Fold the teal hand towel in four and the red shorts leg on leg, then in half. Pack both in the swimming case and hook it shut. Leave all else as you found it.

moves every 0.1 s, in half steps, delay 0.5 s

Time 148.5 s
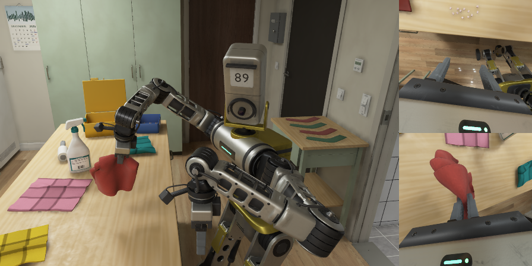C522 R429629490472589535483459590010e457576541 L508635397500600500496500600070e571611380

B500500579
B500500581
B500500582
R500500500 B500500583
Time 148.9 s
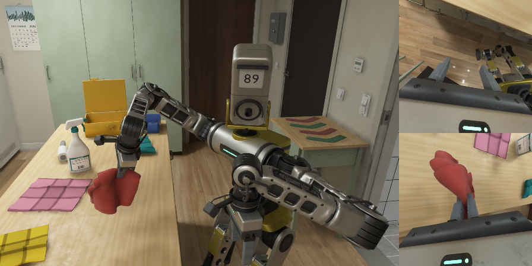C522 R437629464466589529464459584010e452576520 L533635390500600500474500597070e599611388

B500500582
B500500581
B500500579
B500500577
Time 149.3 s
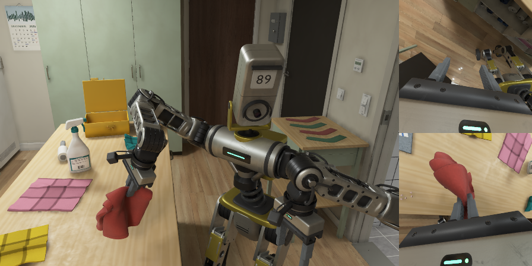C522 R452629436459589519444459572009e453576495 L564635389500600500451500587070e628611403

B500500574
B500500571
B500500567
B500500562
